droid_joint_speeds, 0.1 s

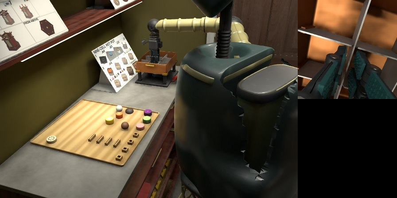R joints 103 52 73 79 -81 -85 -2, 857 -435 144, 0 0 -100, 46 -89 0, 15. Torso joints 654. Base. Camera -477 794 828, 66 -58 -47, -67 -74 -3

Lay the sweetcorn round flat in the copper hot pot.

[0.14, -0.02, 0.08, 0.08, 0.06, -0.18, 0.15, 0.87, -0.001, 0.000, 0.000, 0.00]
